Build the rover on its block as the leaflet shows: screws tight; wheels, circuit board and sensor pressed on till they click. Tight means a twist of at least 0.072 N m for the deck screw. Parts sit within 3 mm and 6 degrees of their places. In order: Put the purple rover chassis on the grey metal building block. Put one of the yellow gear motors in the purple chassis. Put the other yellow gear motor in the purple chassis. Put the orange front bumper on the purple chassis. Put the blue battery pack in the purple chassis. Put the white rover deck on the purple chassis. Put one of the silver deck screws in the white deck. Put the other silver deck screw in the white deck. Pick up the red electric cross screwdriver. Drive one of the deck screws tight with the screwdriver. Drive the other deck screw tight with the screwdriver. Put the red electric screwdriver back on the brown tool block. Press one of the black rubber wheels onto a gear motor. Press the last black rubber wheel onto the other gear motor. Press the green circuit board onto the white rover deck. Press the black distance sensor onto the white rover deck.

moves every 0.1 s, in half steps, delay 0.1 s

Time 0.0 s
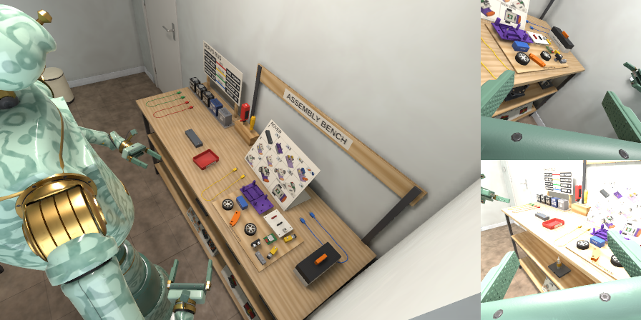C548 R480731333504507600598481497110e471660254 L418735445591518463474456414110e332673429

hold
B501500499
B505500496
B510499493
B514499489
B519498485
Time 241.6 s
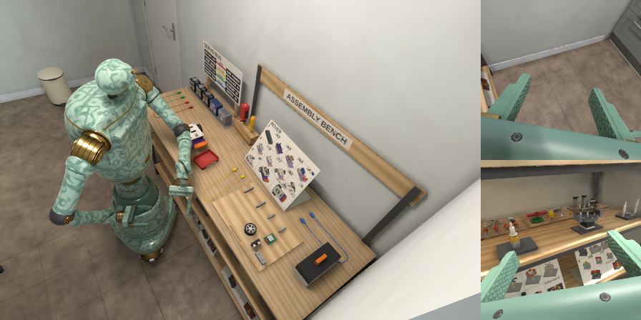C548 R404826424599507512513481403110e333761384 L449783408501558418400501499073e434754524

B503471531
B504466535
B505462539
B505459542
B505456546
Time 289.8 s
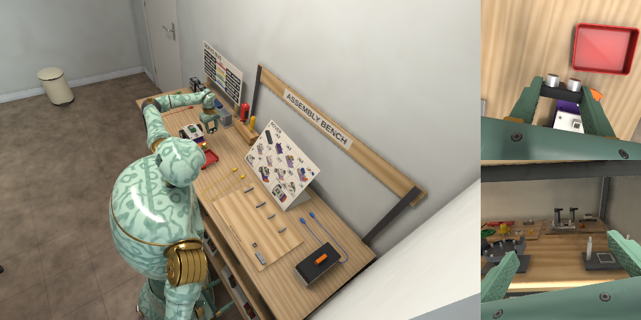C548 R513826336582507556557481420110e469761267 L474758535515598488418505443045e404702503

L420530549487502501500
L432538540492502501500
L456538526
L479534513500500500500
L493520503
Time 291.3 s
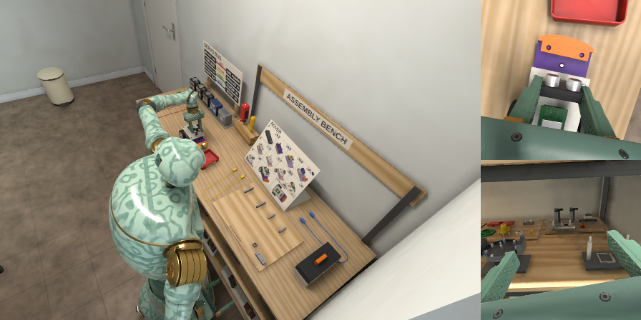C548 R513826336582507556557481420110e469761267 L453771544514597478417500444045e401702501

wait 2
L500500500
L500502500
L500506500502500499500
L499508498
L499510498
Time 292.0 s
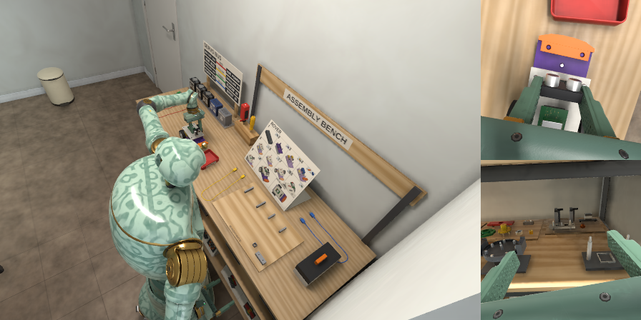C548 R513826336582507556557481420110e469761267 L453772544514597479417500444045e400702501

L500510500
L502512499
L502512499
L501512497
L501512497
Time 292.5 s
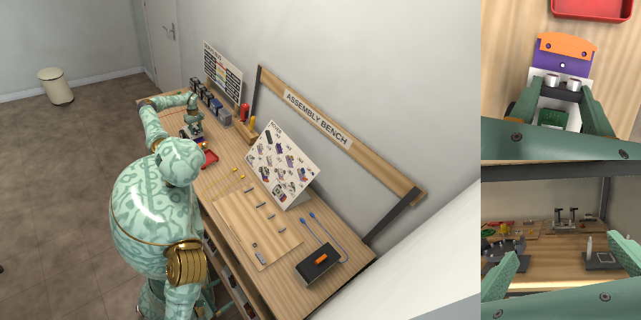C548 R513826336582507556557481420110e469761267 L453775544514597479417500444045e401702501

L501518497
L501520497
L501522497
L503502501
hold
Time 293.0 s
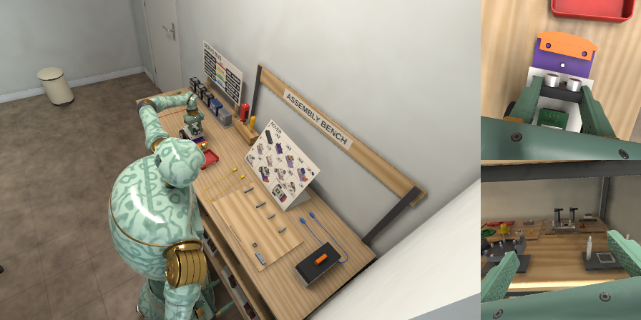C548 R513827336582507556557481420110e469761267 L453775544514597480417501444045e401702501

L502502499
hold
hold
hold
L500500500500500500500
hold
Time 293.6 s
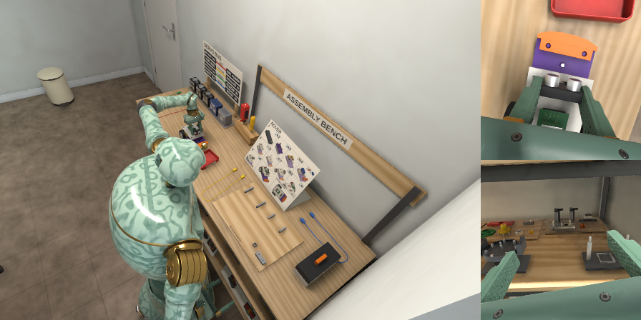C548 R513826336582507556557481420110e469761267 L453775544514597480417500444045e401702501

hold
hold
L500500500500500500500
hold
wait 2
L500500500499500498511
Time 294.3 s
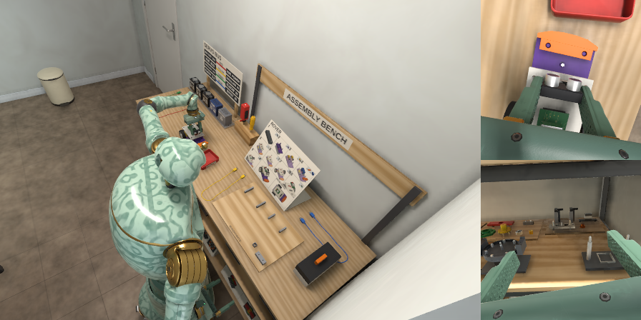C548 R513826336582507556557481420110e469761267 L453775544513597480417500444045e401702501

hold
hold
hold
hold
hold
L500478500498502501500
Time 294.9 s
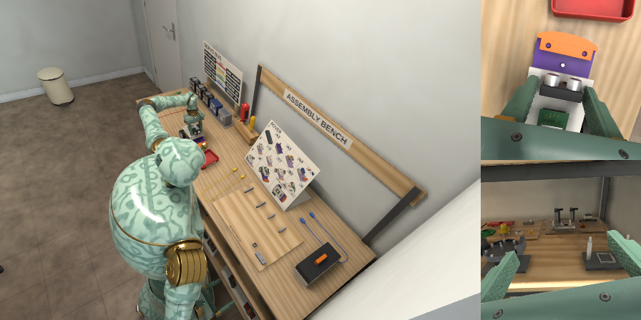C548 R513826336582507556557481420110e469761267 L453775544514597480417500444056e401702501

L501454497
L500432494
L497420488500500500524
L498414477
L496416469e474490484
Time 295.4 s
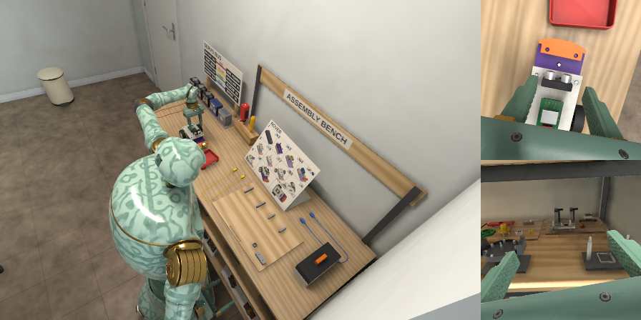C548 R513826336582507556557481420110e469761267 L453757541514597480417500445080e397698498

L496428469e480494487
L497442475
L499468486
hold
hold
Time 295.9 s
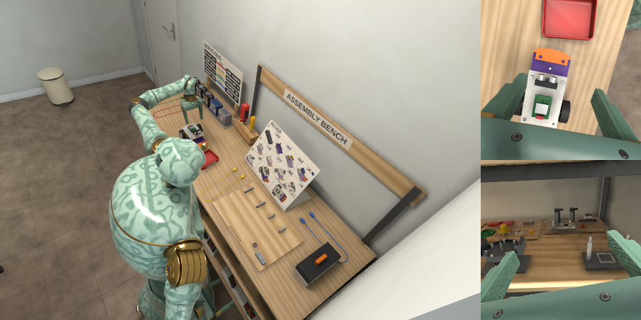C548 R513826336582507556557481420110e469761267 L452745536514597480417500445080e393697496

hold
hold
hold
hold
hold
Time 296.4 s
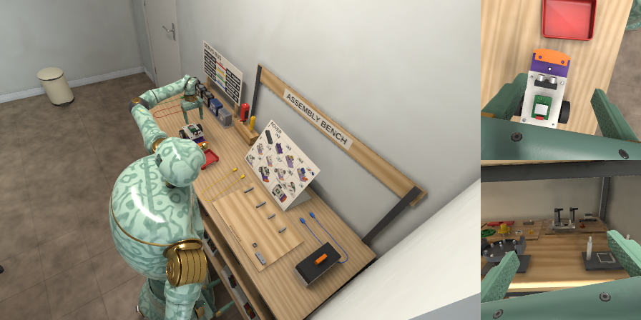C548 R513826336582507556557481420110e469761267 L452745536514597479417500445080e393697496

hold
hold
hold
hold
hold
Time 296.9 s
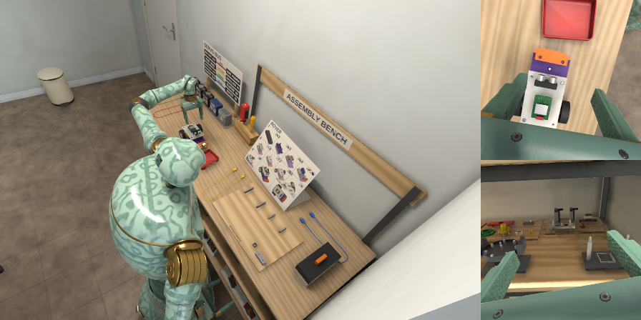C548 R513826336582507556557481420110e469761267 L452745536514597479417500445080e393697496

done
